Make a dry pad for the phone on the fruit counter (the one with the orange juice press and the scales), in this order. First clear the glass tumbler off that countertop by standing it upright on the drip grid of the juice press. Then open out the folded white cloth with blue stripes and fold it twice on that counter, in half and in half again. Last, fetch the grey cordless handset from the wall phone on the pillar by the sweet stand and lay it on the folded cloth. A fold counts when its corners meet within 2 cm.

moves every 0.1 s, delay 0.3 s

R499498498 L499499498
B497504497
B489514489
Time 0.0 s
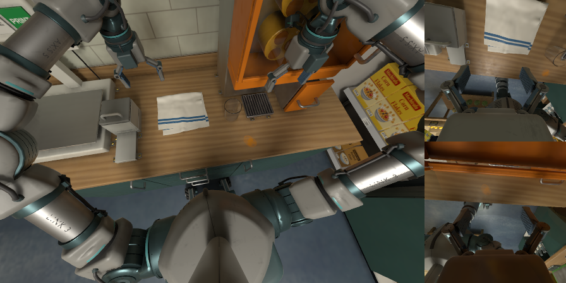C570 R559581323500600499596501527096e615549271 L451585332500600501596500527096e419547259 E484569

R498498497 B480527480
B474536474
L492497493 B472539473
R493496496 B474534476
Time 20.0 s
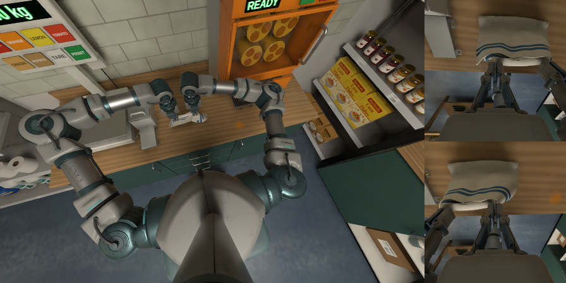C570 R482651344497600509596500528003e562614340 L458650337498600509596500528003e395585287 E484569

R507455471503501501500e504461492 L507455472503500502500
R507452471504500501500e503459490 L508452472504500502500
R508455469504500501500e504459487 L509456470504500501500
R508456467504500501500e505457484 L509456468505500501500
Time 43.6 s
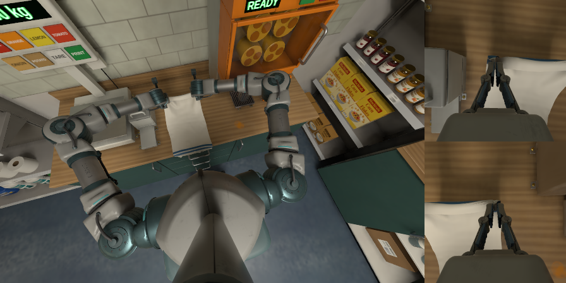C570 R479671392484582556596500527008e562603340 L435671379484582555596500528003e395599290 E484569

R492526537 L489526536502500501500
R493524531 L491524530
R495519522 L493519521
R497514513 L495514513
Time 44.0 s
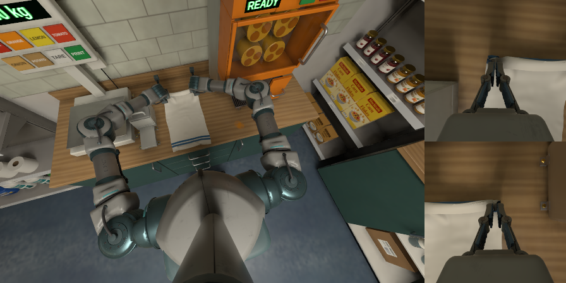C570 R474684410484582555596500528008e548615339 L430684397485582555596500527003e406611298 E484569

R500506506 L498506505
hold
R502502500501501500500
hold
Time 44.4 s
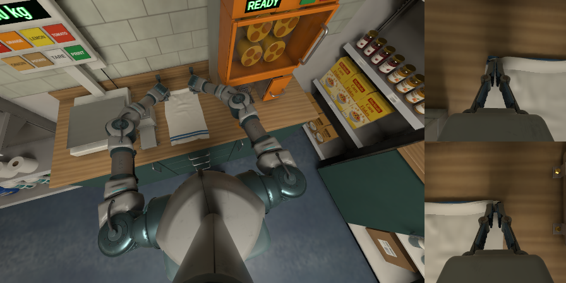C570 R471694420484582556596500528008e534625334 L427693408484581557596500527002e418622302 E484569

hold
R503491496 L501494495
R504479490 L502481490
R506463483 L504464483
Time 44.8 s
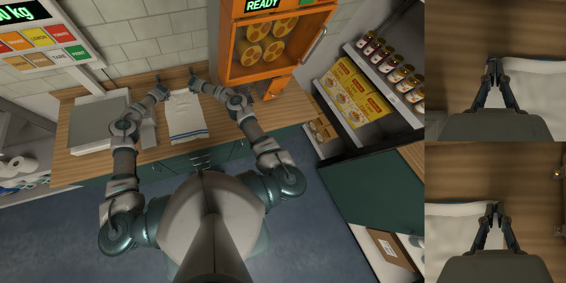C570 R471694422484581557596500527008e532626335 L426693409484580557596500527002e419623304 E484569

R508453476499500500500 L506453475499500499500
R509450471 L507450471498500499500
R509453469498500500500 L508453469497500499500
R510457468496500499500 L509457467497500499500
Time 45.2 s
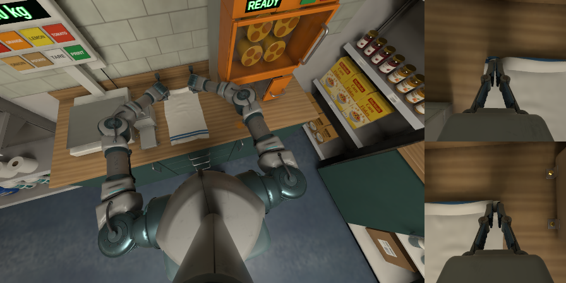C570 R472687416484581557596500527008e542618336 L428687404484581557596500527003e412615299 E484569

R511459465495500499500e520470499 L510459465496499499500e485468486
R512462461494500498500 L511462461494499499500e487472486
R513467458493501498500 L511466457493500499500e487476485
R513474454492501498500 L512474454491500498500
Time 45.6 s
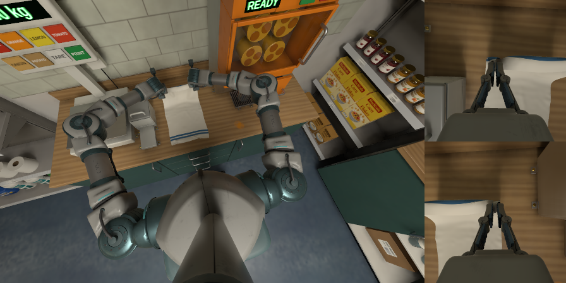C570 R476668404484582555596500528008e555604339 L431668391485582555596499527003e400601294 E484569

R513482451490500497500 L513482452489499497500
R513493450487500496500 L513493450488499496500
R513504450486500495500 L513503449486500496500
R513513451485500495500 L513512451485500496500
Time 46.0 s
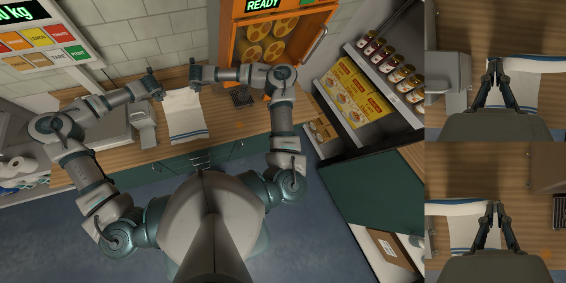C570 R481655386486587547596501527008e565593338 L436655374487587547596500527003e393589287 E484569

R512520452485500496500 L512520453485500496500
R512528457485501496500 L511527456485500496500e497509500
R511533461486501496500 L511532460486500496500
R511536464487500496500e498518503 L511535463487500496500
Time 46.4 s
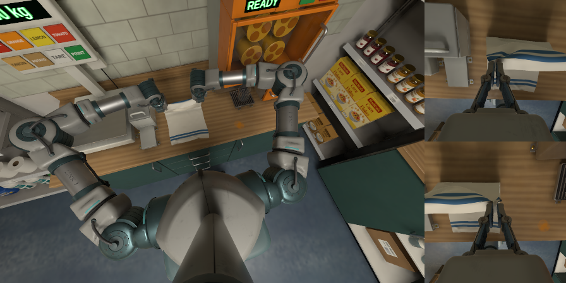C570 R486656365491595530596500528008e570591337 L442656352492595530596500527003e389587282 E484569

R510536466488500496500e497518503 L510536466488500497500
R507528473491500497500 L508528473491500498500
R505519481493500499500 L506519480494500498500
R504509489 L503509489496500498500
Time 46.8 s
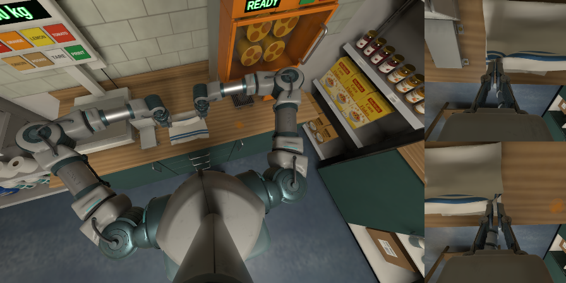C570 R491671348497599511596500527008e571598338 L447670335497599511596500527003e387593282 E484569

hold
L500498500500500500500
hold
hold
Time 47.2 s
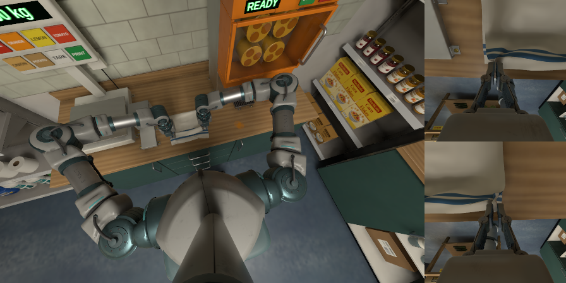C570 R494681339500600500596500527008e571604339 L449681326500600500596500527003e387599283 E484569

hold
R500498500
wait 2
R500499499
hold
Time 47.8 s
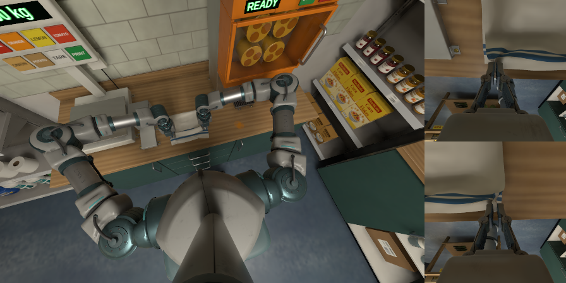C570 R494681339500600500596500527008e571604339 L449681327500600500596500527003e387599283 E484569

hold
R501499498 L500500499
R501505494500501499500 L500505496500501500500
R500511489500502499500 L499511492500502500500
R500516485500503500500 L498516489500503500500
R501518483500503501500 L498517488500503500500
R501517486500502501500 L499517489500502500500
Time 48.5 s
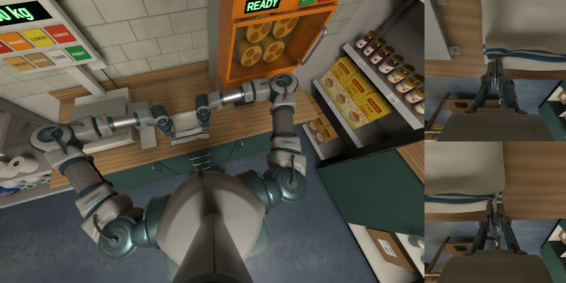C570 R493682339500600500596500527008e571604339 L449682326500600500596500527003e387599283 E484569

R501516491500502500500 L500515492
R501514494 L501514495500501500500
R501511496500500500503 L501512496500501500510
R501506498 L499506497501500500509
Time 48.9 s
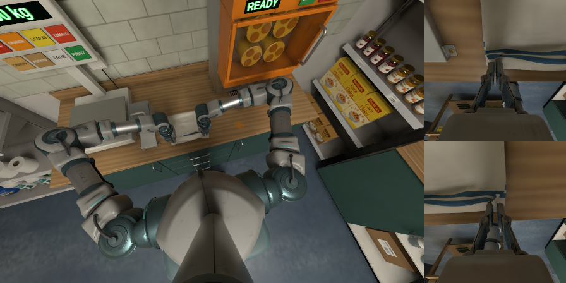C570 R494690333500600500597500523008e569609340 L448690322500600500597500523003e385603283 E484569

R502501499500500500509 L497500498500500500514
R504499500 L496499498500500500500
R505499500500500500512 L495499498500500500517
R506499501 L495500498
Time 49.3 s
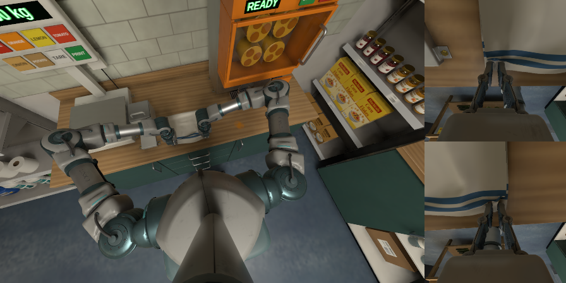C570 R494695331500600500597500522011e568612339 L448695321500600500597500522012e385606283 E484569

R506499501 L495500498
R504499500 L497499498
R502497499 L499497498
R501490499 L500491499
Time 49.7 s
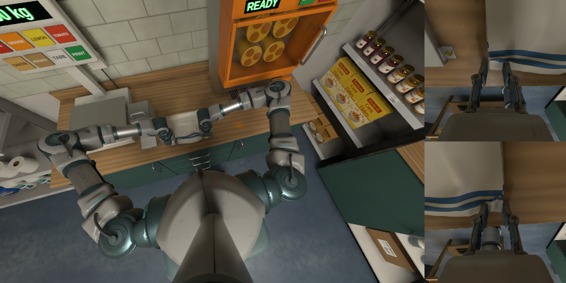C570 R495695332500600500598500522030e570612339 L445695320501600500598499522031e384606281 E484569

R500481499 L501482500
R499471501e501482500 L501471502
R498464503 L501464504e501480498
R497463508 L501462509
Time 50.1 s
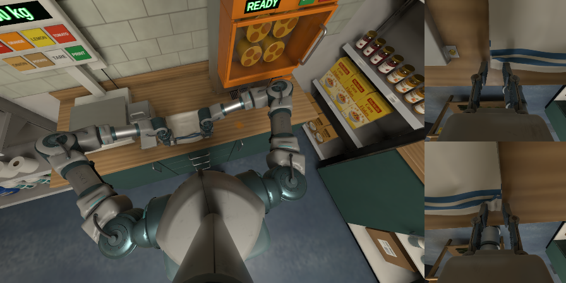C570 R497694332500600500598500522030e572611339 L445694320500600500598500522030e383606280 E484569

R495465511 L501465513
R495473511 L502473512
R497482508 L501482509
R499491503 L501491504
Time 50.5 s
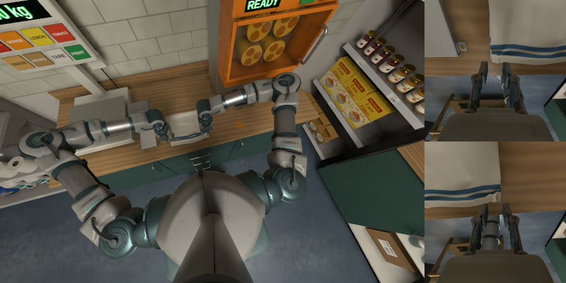C570 R496679334500600500598500522030e573602339 L445679322500600500598499522030e383597279 E484569

hold
L501498499
hold
hold
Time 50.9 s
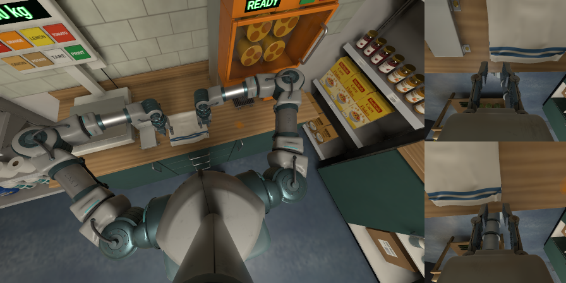C570 R494671337500600500598500522030e572598338 L445671326501600500598500522030e384593279 E484569

hold
R499498499500503500500 L499499502500496500500
R497498498500505500500 L498499506500491500500
R495498498500508500500 L497498511500487500500
R494499498500511500503 L495498514500484501500
R493499497500511500500 L495499514500483501500
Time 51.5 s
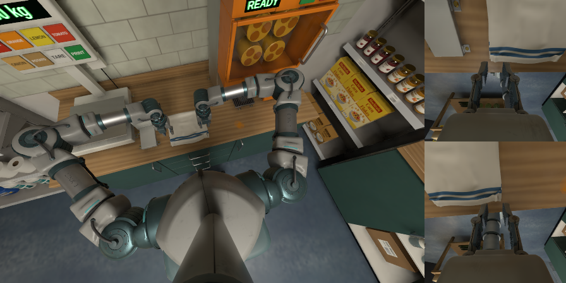C570 R494671337500600500598500520030e572598338 L445670327500600500597500524030e384593279 E484569

R493498497500511500500 L495499514501482500500
R493498497500512500500 L495498514501482500500e505499505
R493498497501512500500 L495498514500482500500e506499506
R494498497501511501500 L495498514500482500500e506500506
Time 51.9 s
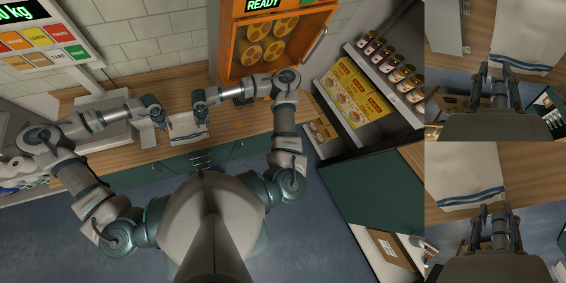C570 R491671337500600500600500506033e569598339 L443670333500600499589500546030e386594281 E484569

R494498498500511501500 L495498514500482500500
R493498497500511500503 L495498515501482501500
R493498497500512500500 L495498515501483501500
R493498498500512500500e491496500 L495498514500483500500
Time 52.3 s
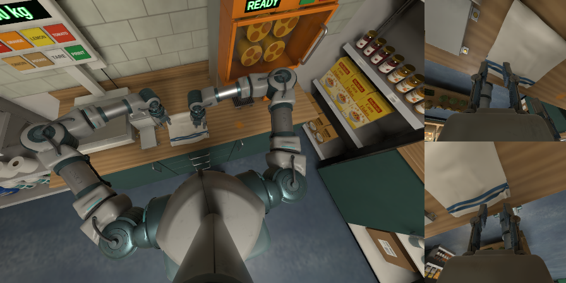C570 R488671336500600501599500488033e566598339 L440670339500600500573500568030e388594283 E484569

R493498497500511500500e491497500 L495498514500482500503
R493498497500511500500 L495498514501482500500
R494498497500511500500 L495498514501482500500
R493498497500512501500 L495498515500482501500
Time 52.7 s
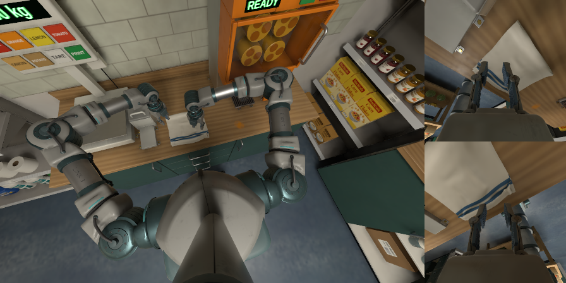C570 R484670335500600500596500471036e562597339 L438670346500600500552500585030e390594285 E484569

R493498497500512501503 L495498514500482501500
R494498498500511500500 L496498514501483500500
R494498497500511500500 L496498514501483500500
R493498497500511500500 L495498514500482500500
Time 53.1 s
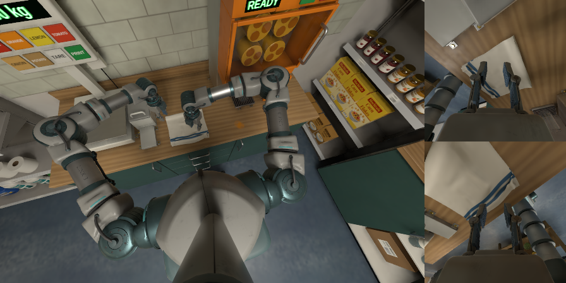C570 R481670334500600500589500455036e559597339 L436670353500600500526500596033e393595288 E484569

R492499497500512500500 L495498514500482500500
R489499497500513500500 L496499514501483501500
R484500495500515501500 L496499513501484501500
R476501494500516501500 L496501510501487500500
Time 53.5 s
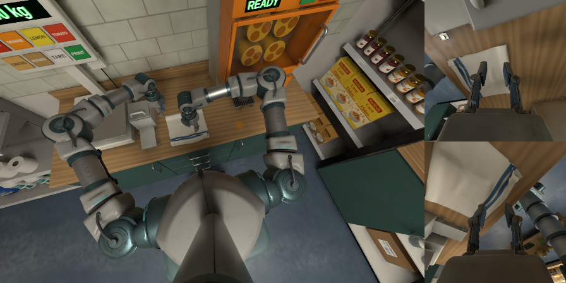C570 R478670333500600500580500440039e556596339 L433670360501600499500501600033e396596290 E484569

R468503493500517500500 L498503506500492500500
R462504492500518500500 L499504502500496500500
R460505491501518500500 L500505500
R459505491501518500500 L500505499
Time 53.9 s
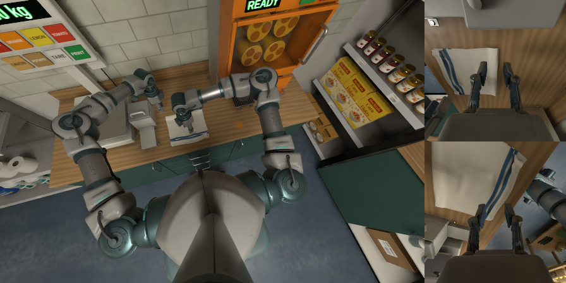C570 R470671332500600500565500424039e548597338 L431670366500600500476500597033e399597293 E484569

R460505491500517501500e460506487 L501504499e505501503
R468503493500513501500e469505488 L501503499e504501502
R479501495501509501500 L502501499
R491500497501505501500
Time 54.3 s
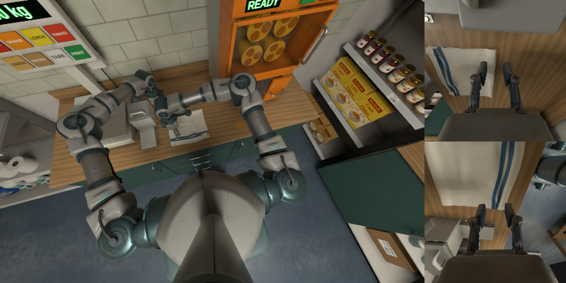C570 R453673328501600500541499409039e530600334 L431673367501600500473501596033e401599294 E484569

R499499499
hold
hold
hold
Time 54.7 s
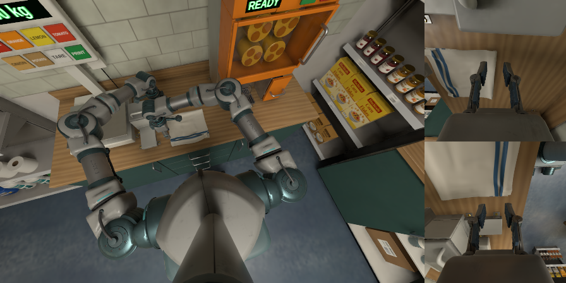C570 R443675326501600500527500404039e521602330 L431675367501600500473500596034e402599294 E484569

hold
hold
L501498498
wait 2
R502508497502500501500 L501508499
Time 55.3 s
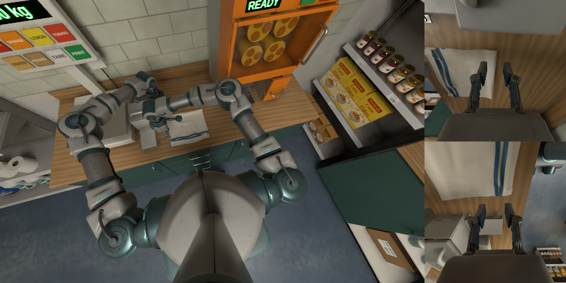C570 R443675326500600500527500404039e521602331 L431675367501600500473500596034e401599294 E484569

R501518496505500502500 L501519499
R501528495507500502500 L501530498
R501532495508500502500 L500534498
R501527496506500502500 L500529498
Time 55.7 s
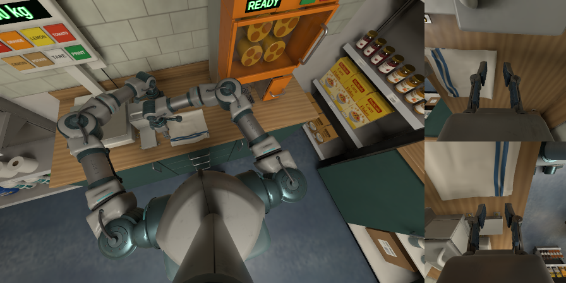C570 R443677326500600501527501404039e521602331 L431676367501600500473500596033e401600295 E484569

R501519497 L501520499
R501513499 L502513499
R502511499 L502510498
R502505499 L501504499
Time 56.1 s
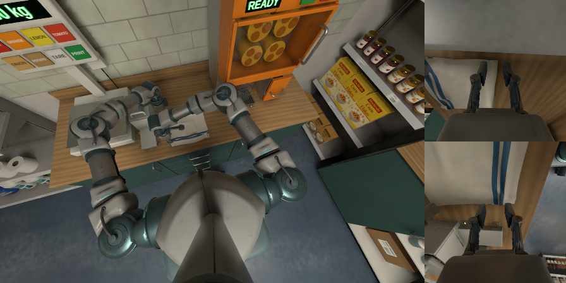C570 R443690324497599511527512404039e519607330 L431690366501600499473501596034e403608296 E484569

hold
hold
hold
R501501501 L501502500500500501497
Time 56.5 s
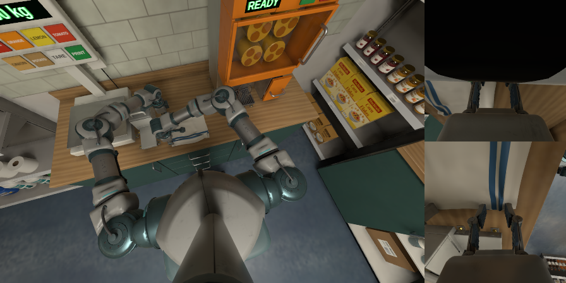C570 R442694325497599512527512404039e518610330 L431694367501600500473500596034e403610297 E484569

L500501501500500501493
L500500501
L500501502501500500496
R501501501500500500500 L500501502
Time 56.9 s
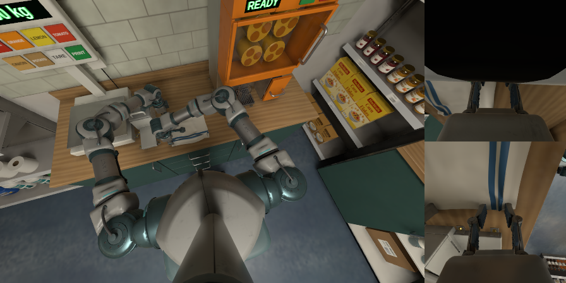C570 R442694325497599511527512404039e518610330 L431694367500600500473501596033e403611297 E484569

R501501501499500500500
R501502501496500499500 L500501501
R501502501494500498500
R501503501494500498500
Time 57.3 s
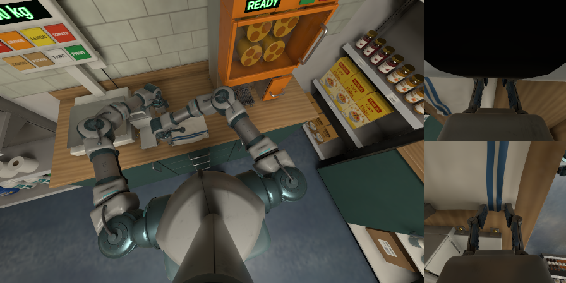C570 R442694325497599511527512404038e518610330 L430694368500600500473500596024e404611297 E484569

R501502500494500499500
R501502500
hold
hold
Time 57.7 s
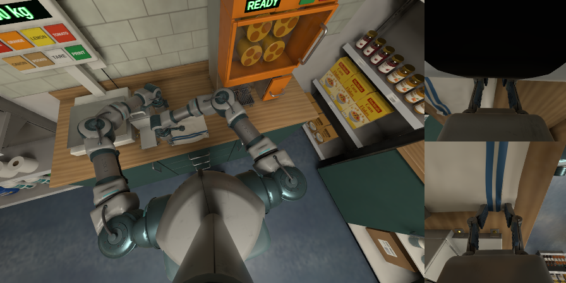C570 R442695325499600504527504404038e518613330 L430694368500600500473500596024e404611297 E484569

R501502501499499499490 L500501499500499500495
R501501502499499499490 L501501498500499500490
R501501503500500500490 L501501498
R501502502500500500490 L500501498501500501494
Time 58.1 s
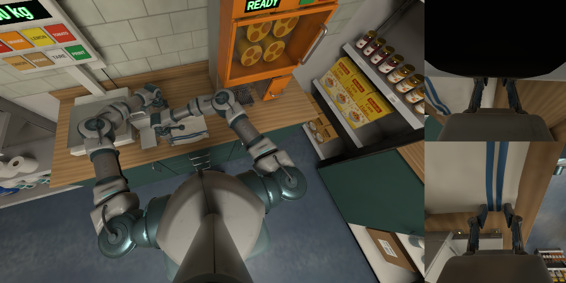C570 R442695325499600501527501404038e518613330 L430694368500600500473500596024e404611298 E484569

R501502503499500500490 L501501498
R500502503499500500490 L501501498501500500497
R500502503500500500491 L501501498
R501502502500500500494 L500501498
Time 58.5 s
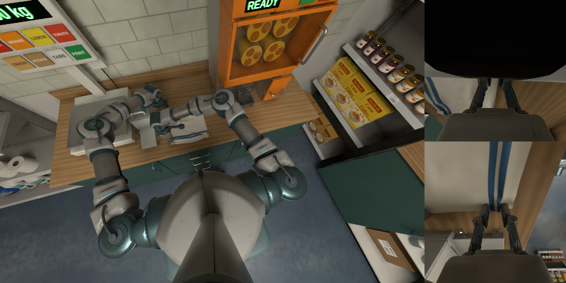C570 R442695327500600501527501404022e518613330 L430694367500600500472500596010e403611297 E484569

R501502502500500500495 L501501498
R501502503 L501501497
hold
R501501501 L501500498499500500495
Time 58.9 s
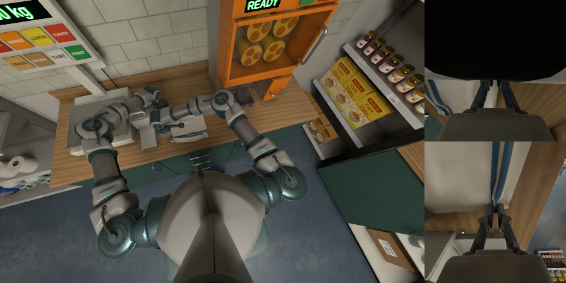C570 R441695328500600500527500404008e517614330 L431694366500600500473500596005e402610296 E484569

R501495501 L501494499
R501487501 L501486499
R501479500 L501479499
R502476499 L501476498
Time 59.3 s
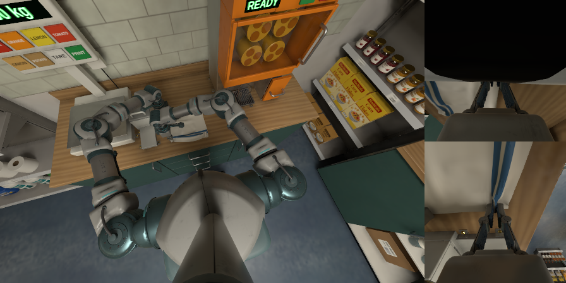C570 R441695329500600500527500404007e517614330 L431694366501600500473500596004e402610296 E484569

R502478499 L502478498
R502483499 L502482499
R501490499 L501490499
R501496499
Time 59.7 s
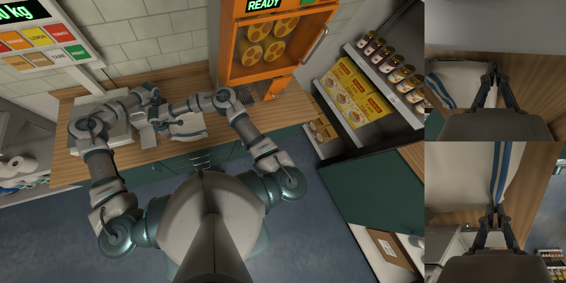C570 R441688328500600500527500404007e519610330 L431687365501600500472500596003e401606295 E484569

hold
hold
hold
R508489498500496500500 L503489496501496501500
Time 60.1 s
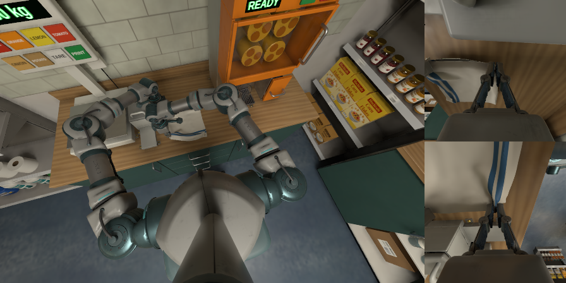C570 R441683329500600500527500404007e519607330 L431683365501600500472500596003e401604294 E484569

R516478497500491500500 L504478492500491501500e499485498
R523467497500486500500 L506467489500486500500
R528460495500483500500 L507460486500483500500
R531458494500482500500 L508458483499482500500
R531460493500481500500 L510459480499481500500
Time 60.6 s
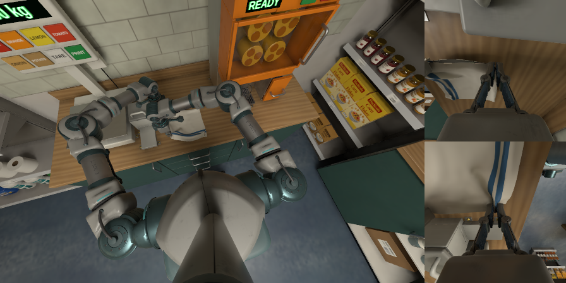C570 R445679328500600500533500406007e523604331 L432678364500600500466500594003e400600293 E484569

R531462492500481499500e528479504 L511461477499481500500
R530463492500481499500e527479502 L511463476499481500500
R530465491499481499500e527482501 L512466474499481500500
R530467491499481499500 L513468473499481500500
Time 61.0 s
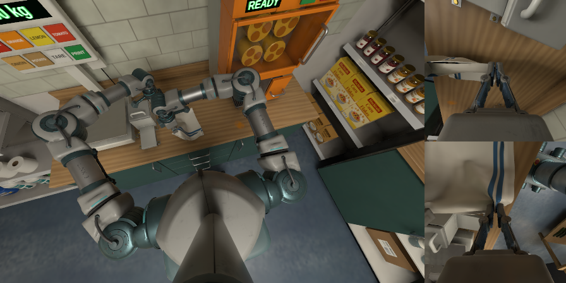C570 R457662326499600501557501418007e536594335 L435661357500600501443499582003e396589288 E484569

R530470491500482499500 L515470471499481500500
R530473490500482499500 L516472470499481500500e498479486
R529476489499481499500 L517475468499481499500e499479486
R528478489499481499500 L518478468499481500500
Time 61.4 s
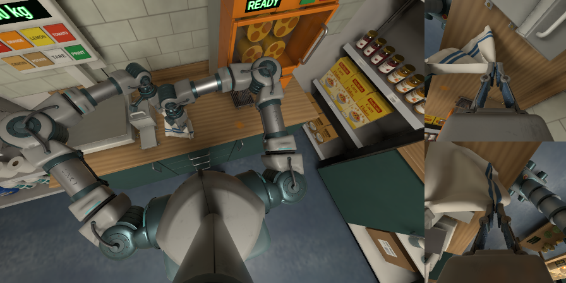C570 R469648323499600501578501438006e548585336 L439647346500600501422499562003e393578282 E484569

R528482489500481499500 L518482467499481500500
R528486490500481500500 L519485466499481500500
R527489489500481499500 L521489465500481500500
R526492488499482499500 L522492464500481500500
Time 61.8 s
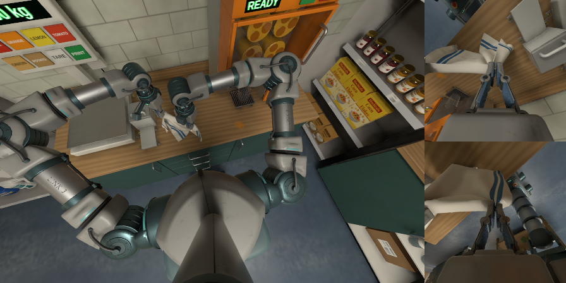C570 R481637319500600501593501462003e560581336 L446637333500600501407500538003e392569275 E484569

R524495487499482499500 L522494463499481500500e507483491
R522497487500481499500 L521496463499481500500e509482491
R518498485500481499500 L519497461499481500500e508483490
R513501484500483499500 L516501460499482500500
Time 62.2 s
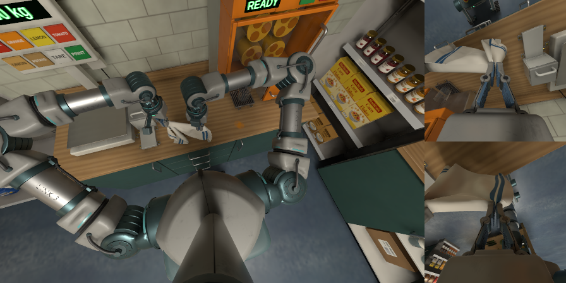C570 R492633314499600500599501490003e570581335 L455632318500600501401500510003e392562269 E484569

R509516486500486499500 L511515466499485500500
R505531491500490499500 L507530476499489500500
R501541502499495499500e499523506 L502541495
R497545514e500525506 L497545511499498499500
